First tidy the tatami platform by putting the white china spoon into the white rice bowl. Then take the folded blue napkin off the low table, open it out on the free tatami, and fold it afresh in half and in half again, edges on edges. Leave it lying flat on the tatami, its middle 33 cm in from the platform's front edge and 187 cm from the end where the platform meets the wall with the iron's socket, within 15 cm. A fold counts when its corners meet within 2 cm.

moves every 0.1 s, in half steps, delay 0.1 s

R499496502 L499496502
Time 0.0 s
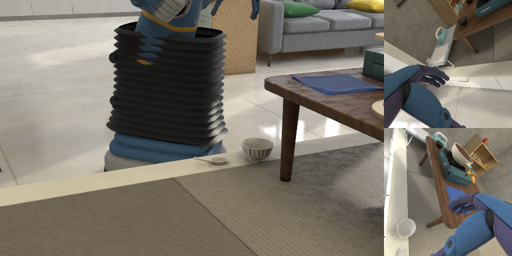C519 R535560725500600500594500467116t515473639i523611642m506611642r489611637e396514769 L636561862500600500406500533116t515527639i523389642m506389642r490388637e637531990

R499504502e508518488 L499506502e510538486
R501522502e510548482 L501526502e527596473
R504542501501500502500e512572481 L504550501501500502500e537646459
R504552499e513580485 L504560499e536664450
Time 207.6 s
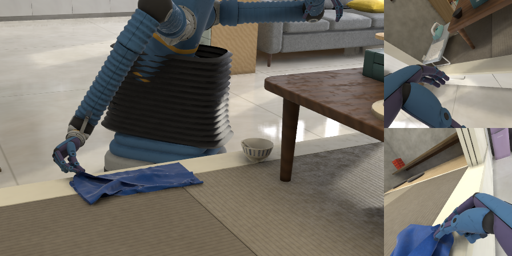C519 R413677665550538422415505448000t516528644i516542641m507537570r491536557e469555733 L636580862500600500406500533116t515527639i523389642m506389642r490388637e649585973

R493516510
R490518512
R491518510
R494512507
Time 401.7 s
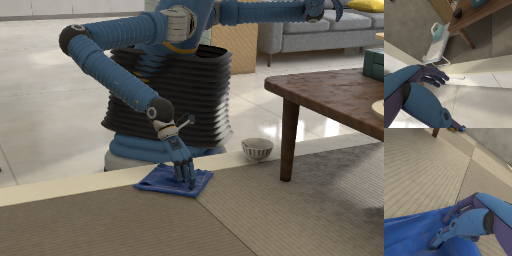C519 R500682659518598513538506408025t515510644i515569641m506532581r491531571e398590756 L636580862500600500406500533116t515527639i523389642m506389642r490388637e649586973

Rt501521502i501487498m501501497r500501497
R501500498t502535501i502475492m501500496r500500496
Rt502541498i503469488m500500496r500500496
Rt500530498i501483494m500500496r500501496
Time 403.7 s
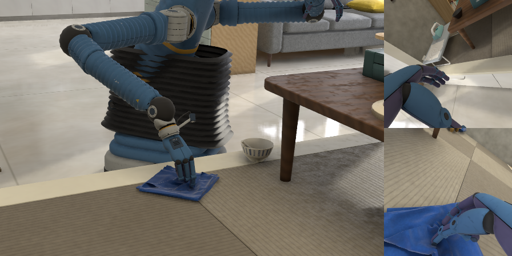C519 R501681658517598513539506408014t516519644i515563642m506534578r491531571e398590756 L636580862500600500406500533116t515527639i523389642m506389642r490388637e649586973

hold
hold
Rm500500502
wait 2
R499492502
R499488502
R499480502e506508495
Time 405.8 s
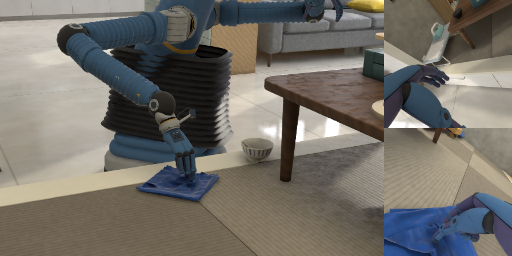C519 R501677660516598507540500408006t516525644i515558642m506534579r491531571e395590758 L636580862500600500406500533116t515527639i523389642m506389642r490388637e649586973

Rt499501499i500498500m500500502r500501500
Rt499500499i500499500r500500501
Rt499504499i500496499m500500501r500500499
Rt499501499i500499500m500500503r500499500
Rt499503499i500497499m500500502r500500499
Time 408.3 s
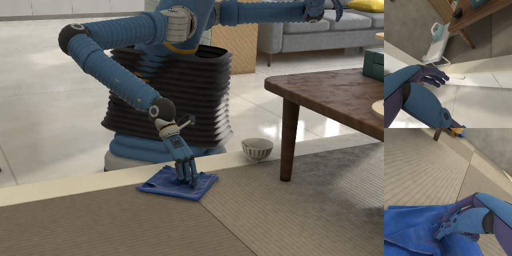C519 R501682659516598507540500408006t515528644i520563642m506534580r491532570e397590757 L636580862500600500406500533116t515527639i523389642m506389642r490388637e649586972

Ri501512500
Ri501512500
Ri501513500
Ri501512499
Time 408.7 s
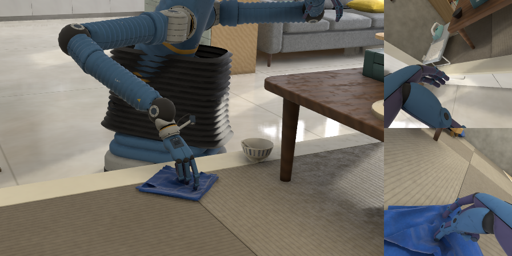C519 R501682659516598507540500408014t515528644i522580643m506534580r491532570e397590757 L636580862500600500406500533116t515527639i523389642m506389642r490388637e649586972

Ri501508499
hold
hold
hold
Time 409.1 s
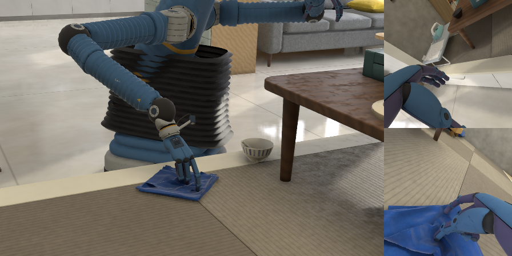C519 R501682659516598507540500408021t515528644i523592642m506534580r491532570e397590757 L636580862500600500406500533116t515527639i523389642m506389642r490388637e649586972

R497498503491504495500e494508505
R496496505481508492500
R495496509478512491500
R495496509478512491500
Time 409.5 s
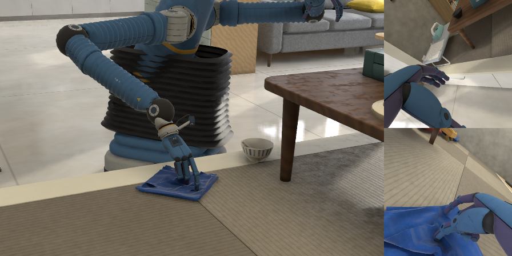C519 R501682659519598499537491407021t515527644i523592642m506534580r491532570e394591759 L636580862500600500406500533116t515527639i523389642m506389642r490388637e649586972

hold
R499498502494502498500
hold
hold
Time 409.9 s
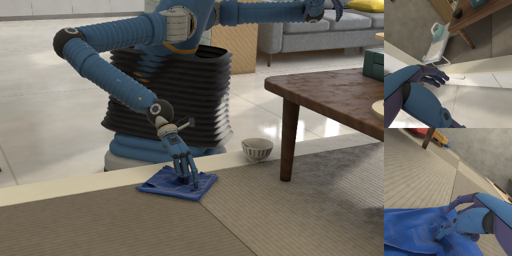C519 R500681659522597490532483407021t515527644i523592642m506534580r491532570e391594762 L636580862500600500406500533116t515527639i523389642m506389642r490388637e649586972

R499498502i500497500
Ri501485500
hold
Ri501487500
Ri499488500
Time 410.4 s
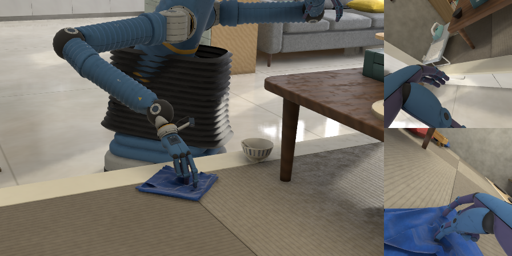C519 R500681659522597490532483407015t515527644i524580642m506534580r491532570e391594762 L636580862500600500406500533116t515527639i523389642m506389642r490388637e649586972

Ri499489500
hold
hold
hold
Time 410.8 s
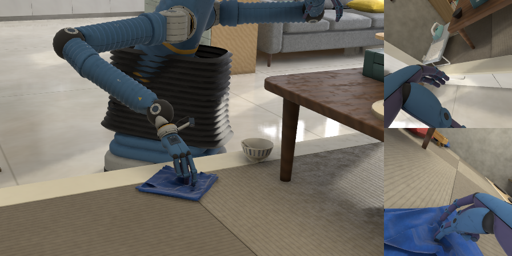C519 R500681659522597490532483407008t515527644i523566642m506534580r491532570e391594762 L636580862500600500406500533116t515527639i523389642m506389642r490388637e649586972

R501500498510502503500
R502500494521502506500
R502500494524500509500e540478466
R501502496522500509500
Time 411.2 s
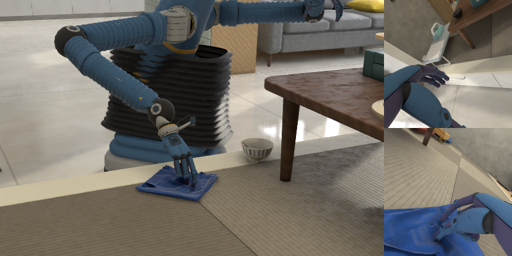C519 R501681659520598497532490406008t515527644i523566642m506534580r491532570e394591760 L636580862500600500406500533116t515527639i523389642m506389642r490388637e649586972

R501500496517500505500
R500498500510500503500
hold
hold
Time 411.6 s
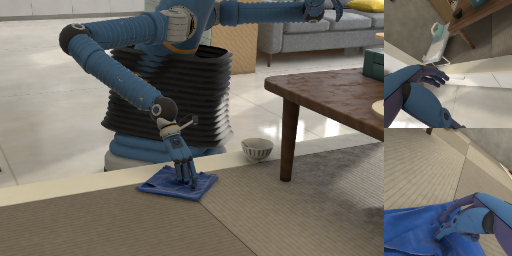C519 R500682659516598509532504405008t515527644i523566642m506534580r491532570e398589756 L636580862500600500406500533116t515527639i523389642m506389642r490388637e649586972

hold
R499498502500504500500
R498498501500510500500
R499498502498508499500
hold
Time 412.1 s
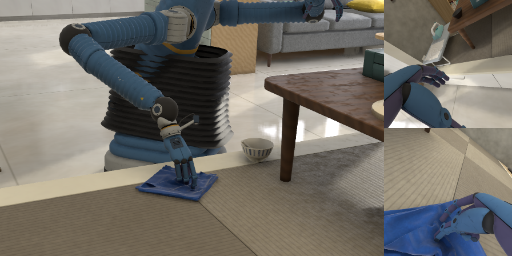C519 R500682659516598509529504404008t515527644i523566642m506534580r491532570e398589756 L636580862500600500406500533116t515527639i523389642m506389642r490388637e649586972

hold
Ri500511500
Ri499515502
Ri499517502
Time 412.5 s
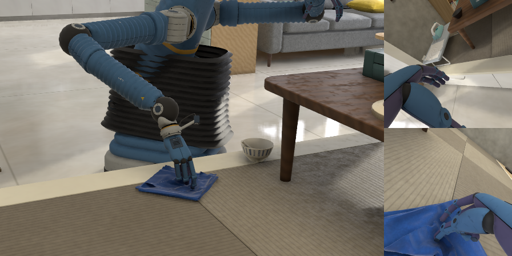C519 R500682659516598508528503404009t515527644i523568643m506534580r491532570e398589756 L636580862500600500406500533116t515527639i523389642m506389642r490388637e649586972

Ri500517501
R500498500i500515500
Ri500514499
Ri501513498
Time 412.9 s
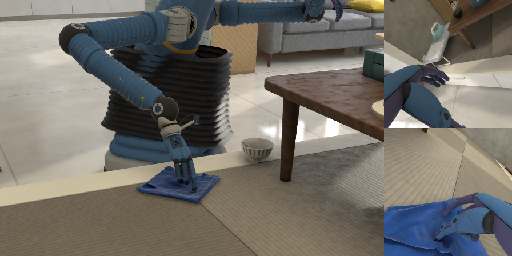C519 R500682659516598508528503404018t515527644i523587644m506534580r491532570e398589756 L636580862500600500406500533116t515527639i523389642m506389642r490388637e649586972

R499498502i501511499
hold
hold
hold
hold
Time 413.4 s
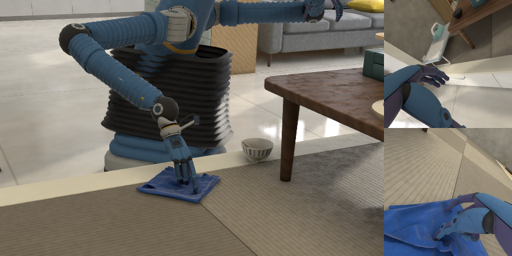C519 R500682659516598508528503404024t515528644i523599643m506534580r491532570e398589756 L636580862500600500406500533116t515527639i523389642m506389642r490388637e649586972

R499498502498500499500
hold
hold
hold
Ri500515497
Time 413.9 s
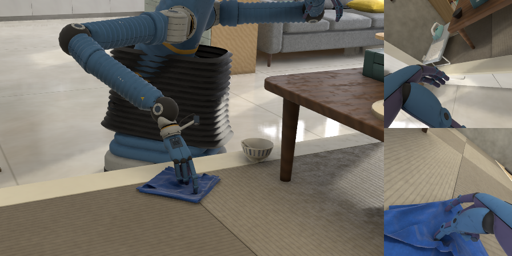C519 R500682659517598507528503404024t515528644i523599643m506534580r491532570e397589756 L636580862500600500406500533116t515527639i523389642m506389642r490388637e649586972

Ri500517496
Ri500517496
Ri501512497
Ri501509498
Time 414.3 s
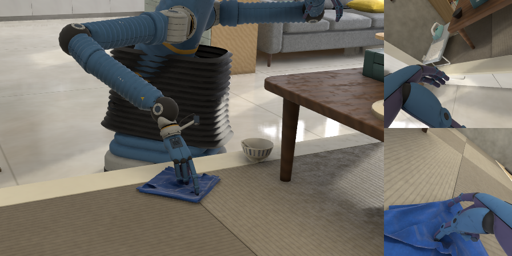C519 R500682659516598507528503404034t515528644i524619638m506534580r491532570e397589756 L636580862500600500406500533116t515527639i523389642m506389642r490388637e649586972

Ri501508498
Ri500506498
hold
hold
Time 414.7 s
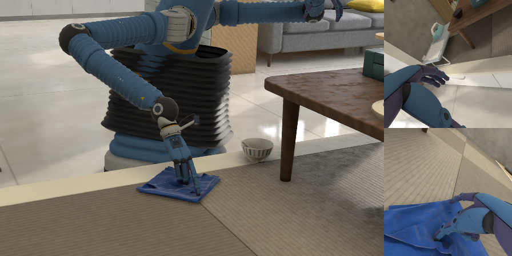C519 R500682659516598507528503404039t515528644i524629636m506534580r491532570e397589756 L636580862500600500406500533116t515527639i523389642m506389642r490388637e649586972

R499498504490504499500
R498496508482508497500
R496496507483510495500
R496496505485510495500
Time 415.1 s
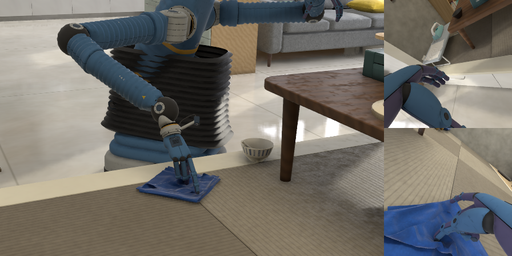C519 R500682659518598499524495403040t515527644i524630635m506534580r491532570e396589758 L636580862500600500406500533116t515527639i523389642m506389642r490388637e649586972

hold
hold
R499498502
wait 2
Ri499483506
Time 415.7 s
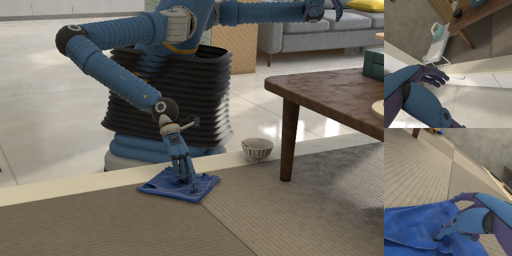C519 R500682659519598494521490403040t515527644i524630635m506534580r491532570e394591759 L636580862500600500406500533116t515527639i523389642m506389642r490388637e649586972

Ri501483506
Ri502483506
Ri501483504
Ri499483503
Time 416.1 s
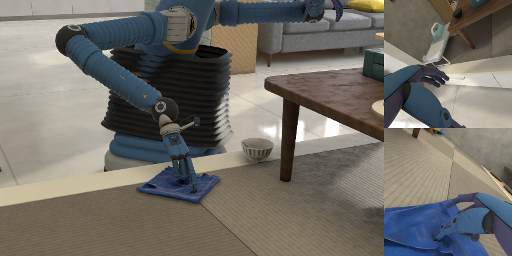C519 R500682659519598494520490403030t515527644i526610643m506534580r491532570e394591759 L636580862500600500406500533116t515527639i523389642m506389642r490388637e649586972

Ri499483502
Ri499485500
Ri499489500
Ri499492499
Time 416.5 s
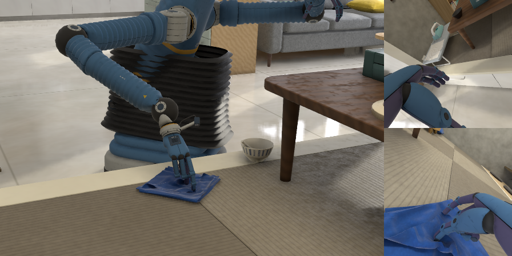C519 R500682659519598494520490403019t515527644i524587645m506534580r491532570e394591759 L636580862500600500406500533116t515527639i523389642m506389642r490388637e649586972

Ri499494498
hold
Ri500497499
hold
R500498500504500501500
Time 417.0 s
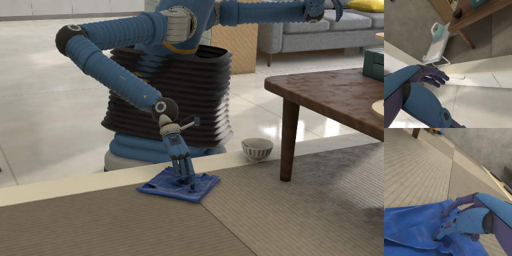C519 R500682659519598494521490403015t515527644i523579643m506534580r491532570e394591759 L636580862500600500406500533116t515527639i523389642m506389642r490388637e649586972

R501500498513500504500
R501500496518500503500
R501500496518500503500
R501500498512500502500
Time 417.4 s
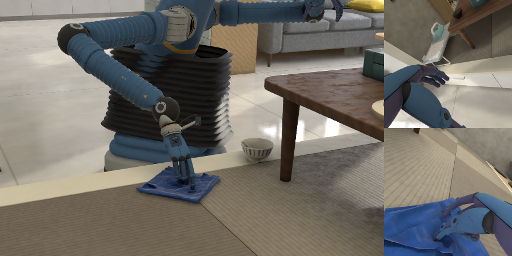C519 R500682659518598502521498402014t515527644i523578643m506534580r491532570e396589757 L636580862500600500406500533116t515527639i523389642m506389642r490388637e649586972

R500500500506500502500
hold
R499498502
hold
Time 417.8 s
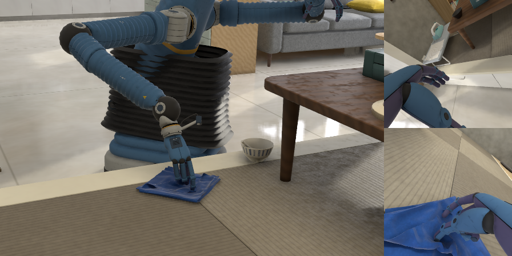C519 R500682659516598507521504402014t515527644i523578643m506534580r491532570e398588756 L636580862500600500406500533116t515527639i523389642m506389642r490388637e649586972

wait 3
R499498502498500499500
hold
hold
Ri500511500
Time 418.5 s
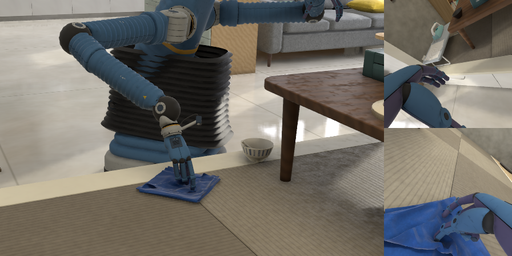C519 R500682659517598507521503402014t515527644i523578643m506534580r491532570e398588756 L636580862500600500406500533116t515527639i523389642m506389642r490388637e649586972

Ri500515500
Ri500513500
hold
hold
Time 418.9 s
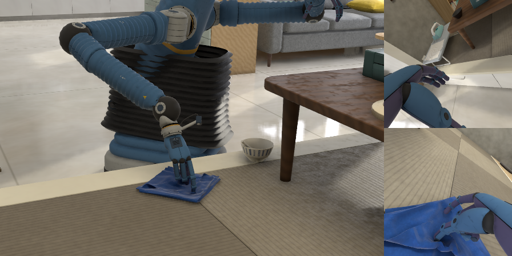C519 R500682659517598507521503402021t515527644i523592643m506534580r491532570e398588756 L636580862500600500406500533116t515527639i523389642m506389642r490388637e649586972

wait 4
R499498504496500499500
R499498504494500498500
R499496504492500498500
R499498504492500500500
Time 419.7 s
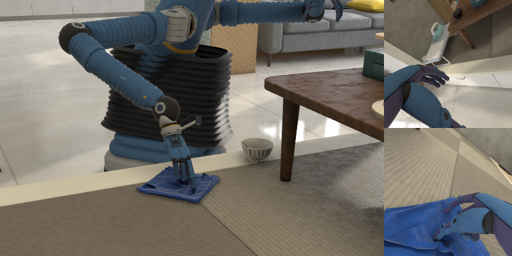C519 R500682659517598505521501402022t515527644i523593643m506534580r491532570e397588757 L636580862500600500406500533116t515527639i523389642m506389642r490388637e649586972

R499498504
hold
hold
Ri500511499
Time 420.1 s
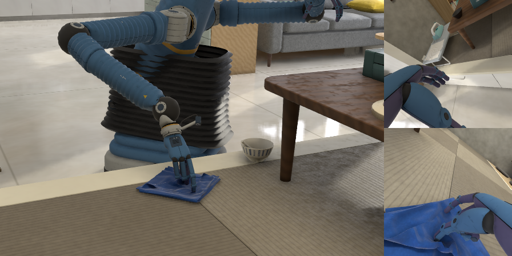C519 R500682659517598501521498402022t515527644i523593643m506534580r491532570e396588757 L636580862500600500406500533116t515527639i523389642m506389642r490388637e649586972

hold
Ri500510500
hold
hold
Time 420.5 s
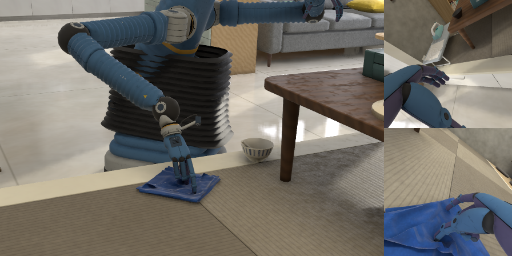C519 R500682659517598502521498402028t515527644i523606643m506534580r491532570e396588757 L636580862500600500406500533116t515527639i523389642m506389642r490388637e649586972

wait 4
R500498500502500501500
R500498500506500500500
R500500500508500500500
R500498500506500502500
hold
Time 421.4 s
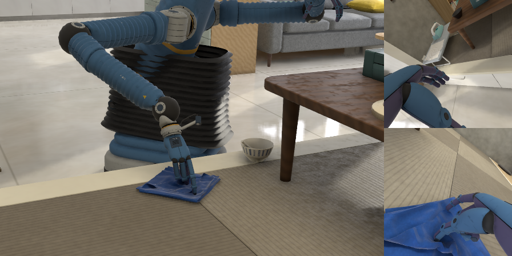C519 R500682659517598505521502402028t515527644i523606643m506534580r491532570e398588756 L636580862500600500406500533116t515527639i523389642m506389642r490388637e649586972

R499498502
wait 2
Ri501517495
hold
Ri501516494
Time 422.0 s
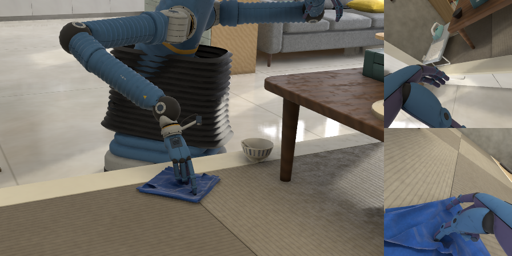C519 R500682659517598506521503402030t515527644i524611642m506534580r491532570e398588756 L636580862500600500406500533116t515527639i523389642m506389642r490388637e649586972

Ri500509497
hold
hold
hold
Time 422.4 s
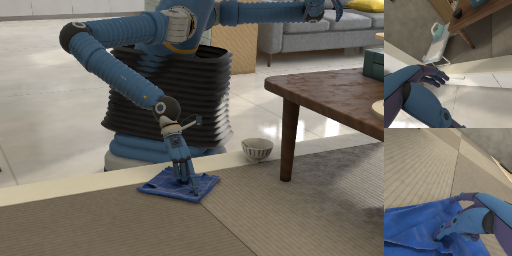C519 R500682659517598506521503402040t515527644i524629636m506534580r491532570e398588756 L636580862500600500406500533116t515527639i523389642m506389642r490388637e649586972

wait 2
R499494502
R499486502
R499474502e503506497
R500466500t498499500e498506501
R500468500
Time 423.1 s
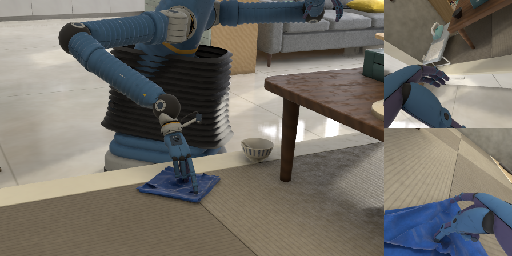C519 R500679659516598506521503402040t515527644i524629636m506534580r491532570e397588757 L636580862500600500406500533116t515527639i523389642m506389642r490388637e649586972

R499480502
R499488502
hold
hold
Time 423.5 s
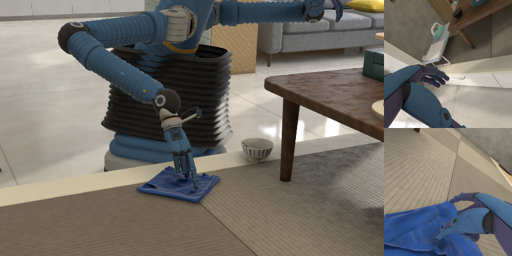C519 R500676659516598506521503402040t515527644i524629636m506534580r491532570e396588757 L637580862500600500406500533116t515527639i523389642m506389642r490388637e649586973

R499496502
hold
R500496500500504500500t500494500i491478506
R499494498498508501500i491475506
R499492496497516503500i493477504m500500501
R500490492494526505500t500497499i499487501
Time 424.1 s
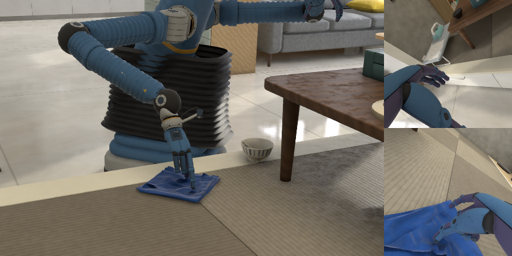C519 R500676658516599505518502402034t515523644i517610641m506534580r491532570e397588757 L636580862500600500406500533116t515527639i523389642m506389642r490388637e649586973

R500490487492532506500i500489500
R500490485492534506500i500489500
R500488485492536506500t499497499i500490500m500501500e527510479
R502488488490536505500i500490500e530512478
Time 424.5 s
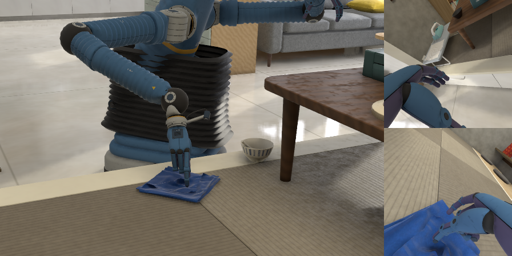C519 R500675655513599498497498400024t516524644i515593642m506534581r491532570e399588755 L636580862500600500406500533116t515527639i523389642m506389642r490388637e649586973

R502488488489534507500i500490500
R502490486491534508500i500489500
R500490485493536508500i500489500
R501492490493536508500i500489500
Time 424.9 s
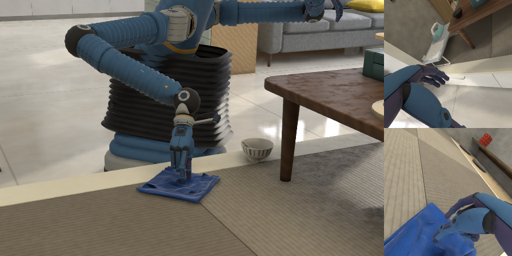C519 R500674652507599489471491405017t516525644i515580642m506534581r491532570e405589751 L636580862500600500406500533116t515527639i523389642m506389642r490388637e649586973

R502496494493536508500i500490500
R501498496495536509500i500490500
R501500498497536510500t499500499i500498499m500500499r500500499
R500502500500534508500t499496499i500496500m500500501r500499500
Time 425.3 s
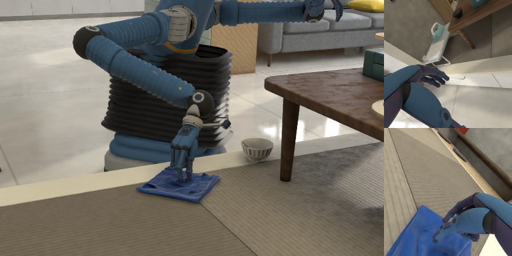C519 R500673650498599484448485416010t516525644i515566642m506534581r491532570e413590746 L636580862500600500406500533116t515527639i523389642m506389642r490388637e649586973

R502502501500534508500
R501500498499536510500r500500501
R501500498499536510500m500501500
R501502498497536510500
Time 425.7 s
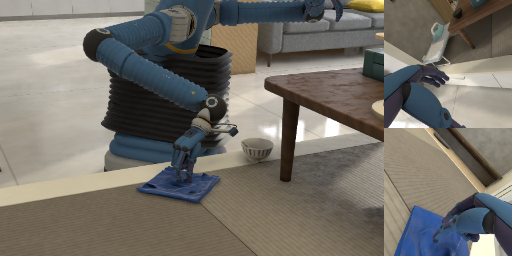C519 R499674649489598485429481432008t516525644i515563642m506534582r491531571e423591741 L636580862500600500406500533116t515527639i523389642m506389642r490388637e649586973

R501500498498530508500
R500498500500520506500
R500496500499512504500
hold
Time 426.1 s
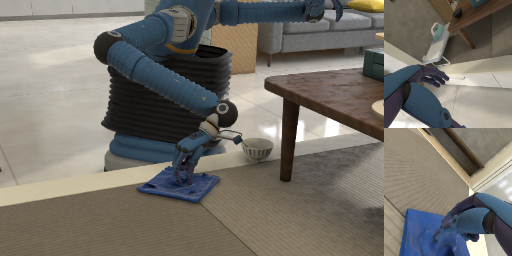C519 R499675649480597487418477448009t516525644i515562642m506534581r491531571e432592737 L636580862500600500406500533116t515527639i523389642m506389642r490388637e649586973

hold
hold
R500498500
R502502501
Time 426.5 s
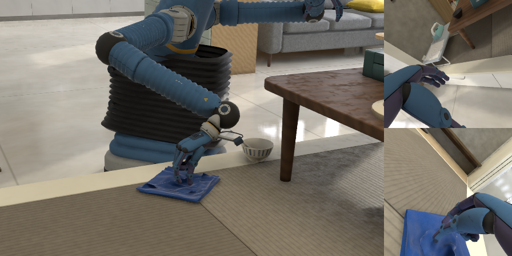C519 R499676649479597487417476450009t516525644i515562642m506534581r491531571e433592736 L636580862500600500406500533116t515527639i523389642m506389642r490388637e649586973

R504506501
R504510499
R504512499
R504512499
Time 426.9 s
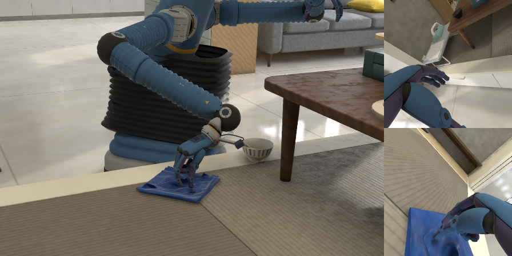C519 R500678648479597487417476450009t516525644i515562642m506534581r491531571e434592736 L636580862500600500406500533116t515527639i523389642m506389642r490388637e649586973

R502508501
R500504500
hold
hold
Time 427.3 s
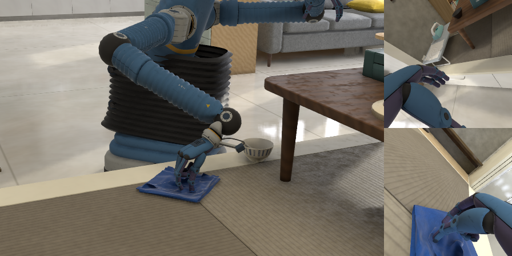C519 R500681648479597487417476450009t516525644i515562642m506534581r491531571e436593735 L636580862500600500406500533116t515527639i523389642m506389642r490388637e649586973

hold
R499488502t498495499
R499482502500498500500t498494500m501500499
R499474502501490498500t498495500
R497470503501480498500t499497500
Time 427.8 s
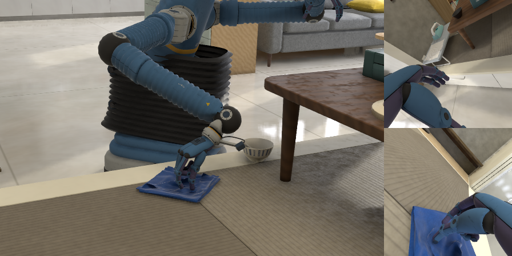C519 R500679648480597487417476449011t516522644i515562642m506534581r491531571e435592735 L636580862500600500406500533116t515527639i523389642m506389642r490388637e649586973

R496476505499470496500t499499500e461500513
R497488503498464493500e457502516
R495494503500462494500m500501500e454500520
R494492505500462494500t499499499
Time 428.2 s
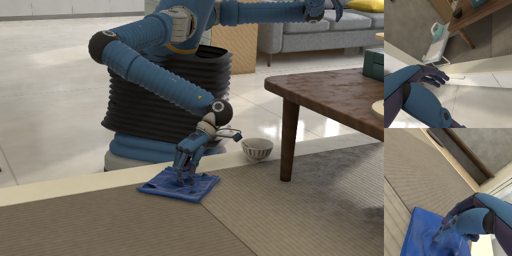C519 R500676648486598483430478432011t516521645i515562642m506533581r491531571e426592739 L636580862500600500406500533116t515527639i523389642m506389642r490388637e649586973

R494494505498462493500
R494494505498462493500
R497492503498462493500
R495492503500462494500m500501501
